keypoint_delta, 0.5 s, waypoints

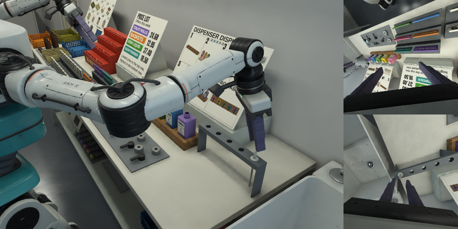R 230 446 607, 25 97 3, -10 -1 100, 37. L -356 355 1237, 59 77 -22, -32 48 81, 128. Base. Camera 1445, 0 51 86, 100 0 0

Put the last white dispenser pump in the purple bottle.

R501508497502500503503501494 L500500500 B500500500
